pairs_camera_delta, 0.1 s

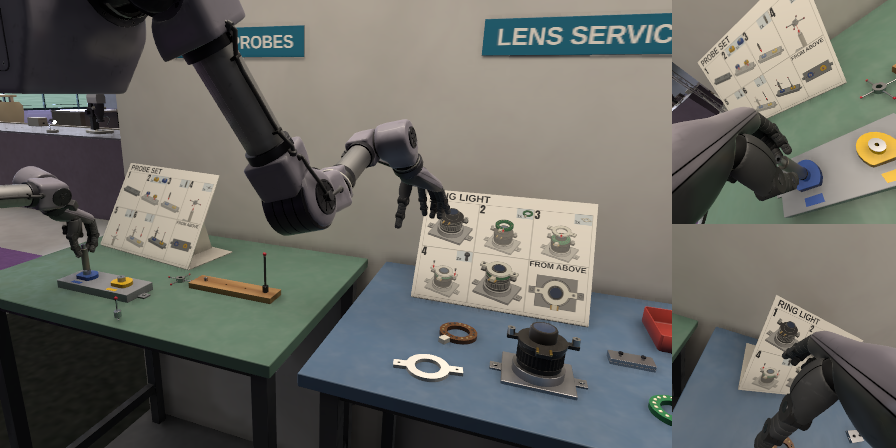R 183 -15 1072, -2 94 35, 71 -23 66, 96, tips 15 -12 123, 26 105 124, 5 106 125, -16 106 122, -40 102 103. L -671 69 1220, -2 96 27, -18 26 -95, 26, tips 15 -27 124, 22 -67 125, 5 -67 126, -11 -41 63, -27 -38 57. Base. Camera 1399, 2 -96 -28

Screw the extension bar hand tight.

R: position x=+0 y=+0 z=+0 thumb thumb_x=+0 thumb_y=+0 thumb_z=+0 | L: position x=+1 y=+0 z=+2 rotation rx=+1.0 ry=-28.8 rz=-7.8 grip=-1 thumb thumb_x=+0 thumb_y=+1 thumb_z=+0 index index_x=+0 index_y=+0 index_z=+0 middle middle_x=+0 middle_y=-1 middle_z=+0 ring ring_x=+0 ring_y=+0 ring_z=+2 little little_x=+0 little_y=+1 little_z=+3 | base forward=+0 left=+0 turn_left=+0.0
